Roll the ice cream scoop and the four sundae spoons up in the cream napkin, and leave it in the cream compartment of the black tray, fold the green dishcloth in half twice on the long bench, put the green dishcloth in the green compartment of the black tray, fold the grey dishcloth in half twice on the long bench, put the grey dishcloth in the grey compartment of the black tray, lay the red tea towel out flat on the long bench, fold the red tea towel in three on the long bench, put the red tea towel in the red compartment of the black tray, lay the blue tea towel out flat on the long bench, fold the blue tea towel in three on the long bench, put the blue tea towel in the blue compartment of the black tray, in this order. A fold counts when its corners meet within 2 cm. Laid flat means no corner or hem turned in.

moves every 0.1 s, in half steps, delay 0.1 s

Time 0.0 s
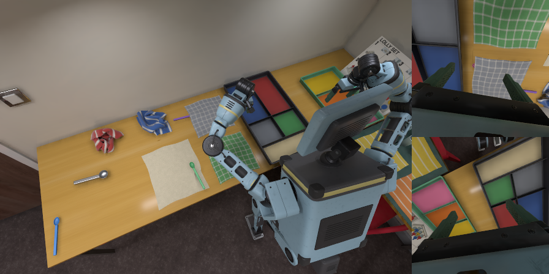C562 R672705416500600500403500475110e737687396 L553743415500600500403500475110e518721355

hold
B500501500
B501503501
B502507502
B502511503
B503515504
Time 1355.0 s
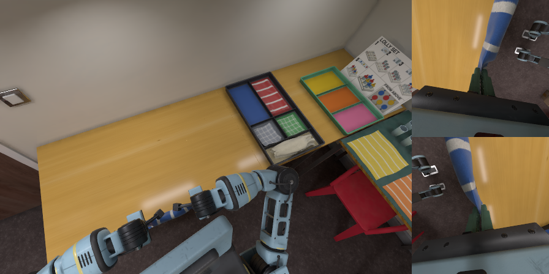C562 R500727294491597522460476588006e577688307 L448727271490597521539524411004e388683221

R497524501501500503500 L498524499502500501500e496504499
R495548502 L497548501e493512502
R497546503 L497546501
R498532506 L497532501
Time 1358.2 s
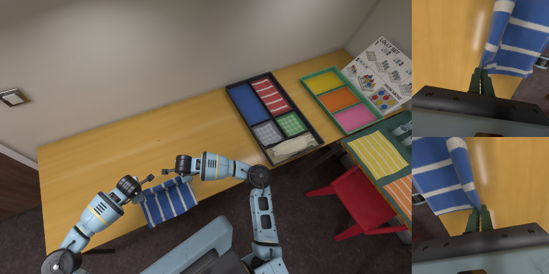C562 R482764334495599511460488591006e561710315 L430764311495599511540512409004e392706239

R489520522 L489520522498500499500
R493514517498500499500 L492514516
hold
R497502501 L499502502
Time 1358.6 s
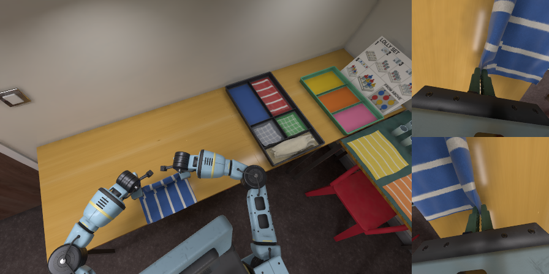C562 R480768339495599510460489591006e558713315 L428768315495599510540511409004e394709242

R500500500
hold
hold
R498504506 L498506506
R498508510 L495512509
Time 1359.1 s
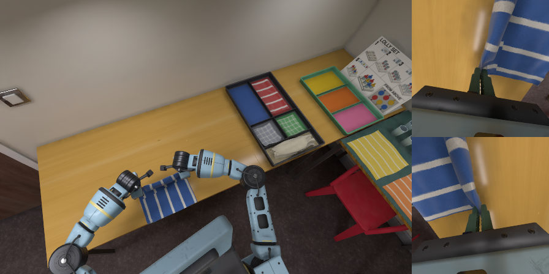C562 R480769339495599510460489591006e557713315 L428768316495599510540511409004e394709242

R498510512 L494516510
R496512509500500500506 L494514510500498500514
R498506506 L497508507500500500508
R501500503500500500512 L499502504500500500512
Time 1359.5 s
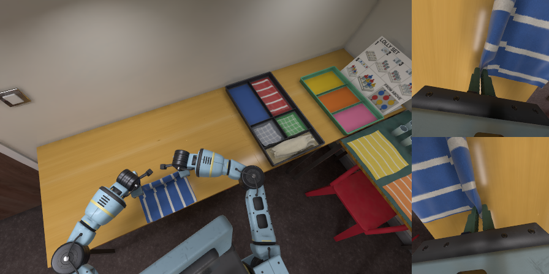C562 R479771341495599509460490591012e556715315 L427771318495599510541511409011e395711243

L500498500
R500498500 L500496500
hold
R497498501500500500512 L499500502500500500512
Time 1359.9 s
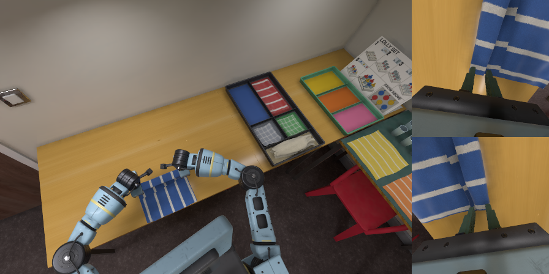C562 R479771342496599509460490591024e556715315 L427771318495599510541511409023e396711244

L500500500
R499498502 L500498500
R499498502
R499496502 L500498500
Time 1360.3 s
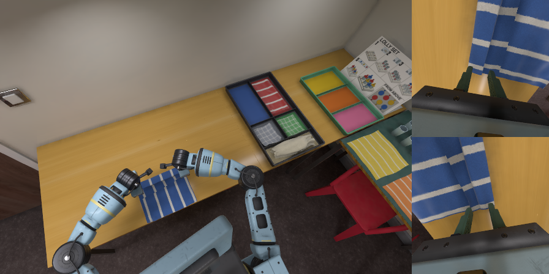C562 R479770342496599509460490591036e556715315 L427771318495599509541511409035e396711244

R500488500 L501490498498500499500
R503476497498500499506 L502478494496500499507
R507462488494500498500 L505464487496500499500
R511458476495500496500 L511460478494500498500
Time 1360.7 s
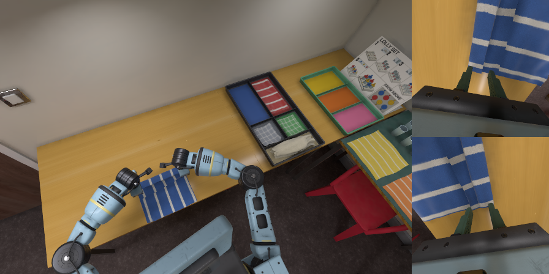C562 R479767342496600509460490591038e556713315 L427768318496600508541509409036e396710244

R517474462495500496500 L515476461494500498500
R526496450494500498500 L522498449495500496500
R530508445494500498500 L524508443495500496500
R528512444494500498500e532494502 L524508443494500498500e482492480
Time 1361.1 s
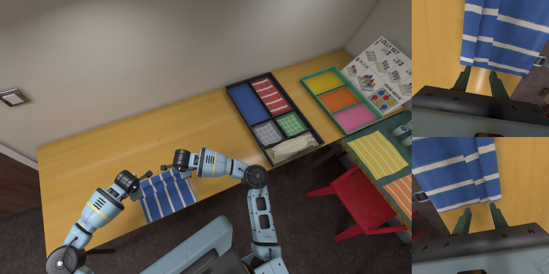C562 R483762334498600505459494591042e560711315 L430763310498600505541505409042e393707240

R525514446494500498505 L524508445494500498504
R527514448494500498500 L523512447494500498500
R522526455494500498496 L522524455494500498497
R517538466 L519536462
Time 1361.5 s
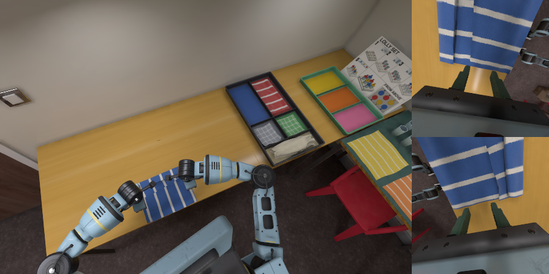C562 R489765322499600502459498591047e566710315 L435765298499600501541502409046e389706236

R515548473 L513546473
R511552478 L508548479
R507546488 L506542490
R503534497 L503534497
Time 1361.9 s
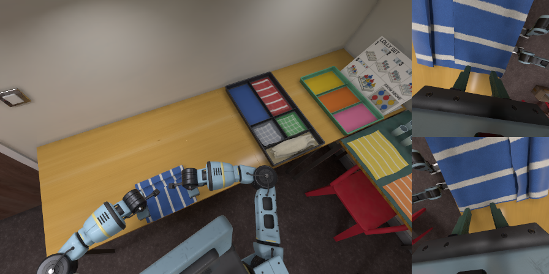C562 R492774316500600500459500591043e569715316 L439774291500600500541500409043e387711235

R500516500 L502518501
L500506500
R500500500
hold
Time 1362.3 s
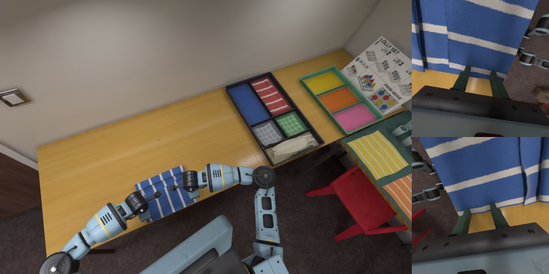C562 R493779315500600500459500591043e570717316 L439779291500600500541500409043e387713235

hold
hold
L500502500
R500502500 L500504500
R500504500 L500504500
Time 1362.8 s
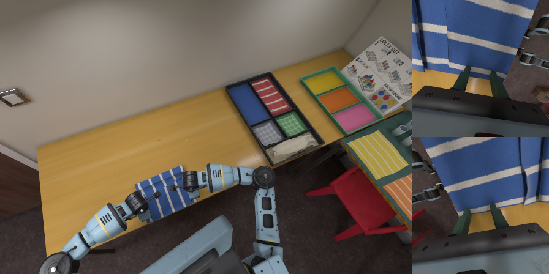C562 R493779315500600500459500591043e570718316 L439779291500600500541500409043e387713235

R500506500 L500504500
R501504498 L501504498
R502504494 L501504496
R506504490 L502504494
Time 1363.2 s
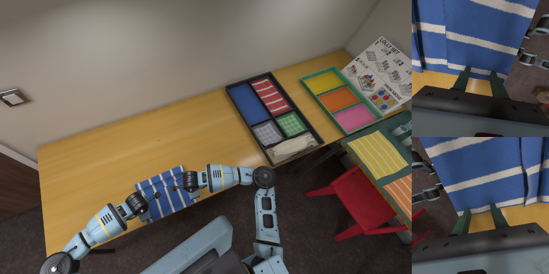C562 R493780315500600500459500591043e570718316 L439780291500600500541500409043e387714235

R508504486 L504504491
R508504484 L504504489
R508504486 L504504491
R505504487 L503504493
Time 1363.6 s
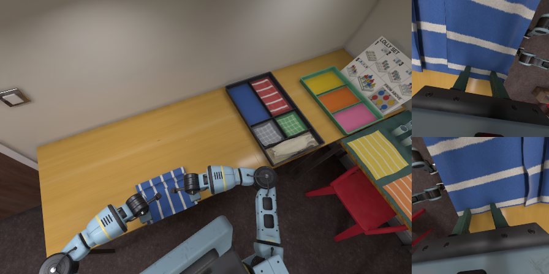C562 R494780312500600500460499591043e571718316 L440780289500600500541500409043e386714235

R504504491 L503504493
R502504494
hold
hold
hold
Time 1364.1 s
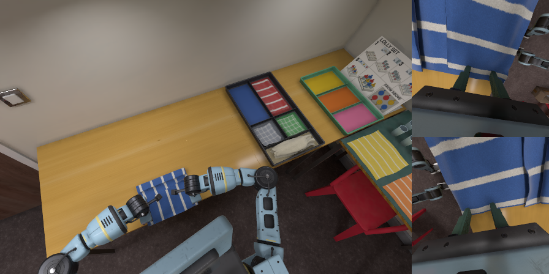C562 R495780311500600500459499591043e571718316 L440780288500600500541500409043e386713234

R500494496502500501504 L502494494502500501504
R500486489506498502510 L504486489506500502510
R500476483511498504500 L505476481512500507500
R500472478517500507500 L508472473516500508500
